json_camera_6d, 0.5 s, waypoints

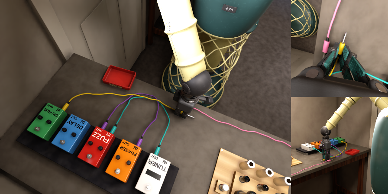R 148 58 752, -1 45 89, -41 81 -41, 13. Camera 1575, 1 -45 -89
{"arm": {"position": [0.148, 0.058, 0.752], "rotation": [0.912, 0.371, -0.177, -0.411, 0.813, -0.413], "gripper": 0.013}}

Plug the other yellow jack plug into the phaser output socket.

{"arm": {"position": [0.146, 0.052, 0.734], "rotation": [0.882, 0.425, -0.205, -0.471, 0.786, -0.400], "gripper": 0.000}}
